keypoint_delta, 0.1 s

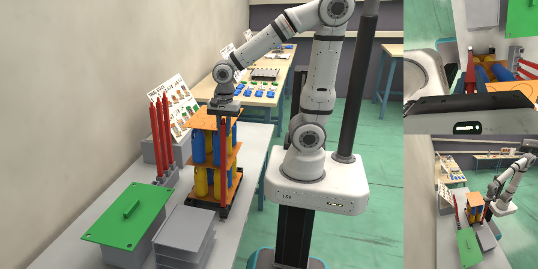R 59 477 996, -2 100 0, -95 -1 32, 19. Base. Camera 868, -2 43 90, 100 5 0

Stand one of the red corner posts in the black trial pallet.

R500503500495500502506500498 B500500500
